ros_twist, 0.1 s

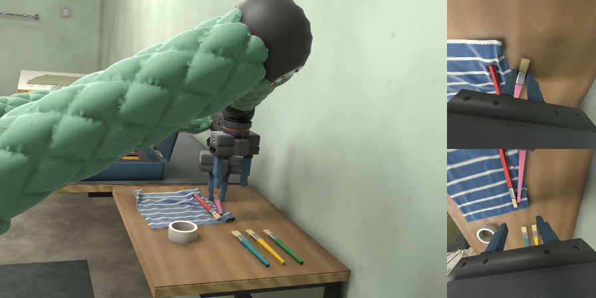R 750 187 107, 0 0 -100, 100 0 0, 60. L 790 339 13, -1 0 -100, 95 -31 -1, 21. Camera 215 -846 476, 43 87 -24, 90 -41 11

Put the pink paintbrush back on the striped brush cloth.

right_twist: {linear: {x: 0.000, y: 0.000, z: 0.000}, angular: {x: 0.00, y: 0.00, z: 0.00}}
right_gripper: {position: 0.060}
left_twist: {linear: {x: -0.003, y: -0.003, z: -0.001}, angular: {x: 0.00, y: 0.00, z: 0.00}}
left_gripper: {position: 0.018}
